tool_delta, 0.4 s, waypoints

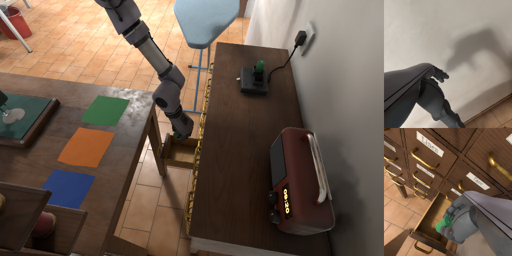R -41 692 466, -34 94 8, 91 35 -21, 17, tips 16 31 124, 22 64 126, 5 62 125, -12 56 122, -30 57 110. L 336 274 1161, 0 100 0, -99 0 15, 96, tips 15 12 123, 26 -105 124, 5 -106 125, -16 -106 122, -40 -102 103. Base. Camera 1406, 2 82 57, 100 -2 0

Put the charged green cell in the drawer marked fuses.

R500514536500500500485t504530487i498478491m500489495r499501500l500500500 L500500539 B500500500
